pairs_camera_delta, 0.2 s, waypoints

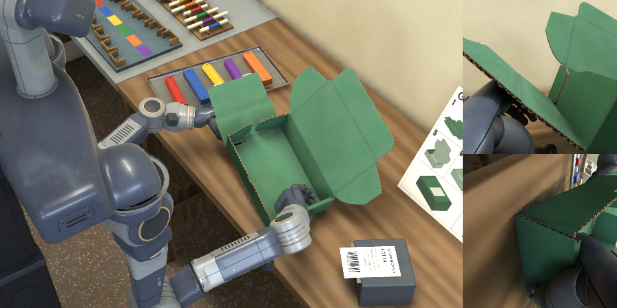R 177 136 1609, 64 15 75, -58 -55 60, 3, tips 18 38 123, 17 57 124, 5 54 124, -12 51 119, -27 54 109. L 37 -45 1720, 75 65 14, -66 75 2, 40, tips 15 -20 124, 21 -74 125, 4 -75 125, -12 -75 122, -27 -77 110. Base. Camera 1259, -3 -71 -70

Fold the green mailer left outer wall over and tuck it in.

R: position x=-1 y=+8 z=+7 rotation rx=-1.4 ry=-0.3 rz=+0.5 grip=-3 thumb thumb_x=+2 thumb_y=+35 thumb_z=-19 index index_x=+2 index_y=-18 index_z=-7 middle middle_x=+0 middle_y=-9 middle_z=-5 ring ring_x=+0 ring_y=+0 ring_z=+0 | L: position x=+4 y=+1 z=+0 rotation rx=+0.8 ry=-0.1 rz=+0.0 grip=+1 thumb thumb_x=+0 thumb_y=+0 thumb_z=+0 index index_x=+1 index_y=+0 index_z=+1 middle middle_x=+0 middle_y=+0 middle_z=+0 ring ring_x=+0 ring_y=+0 ring_z=+0 little little_x=+0 little_y=+0 little_z=+0 | base forward=+0 left=+0 turn_left=+0.0
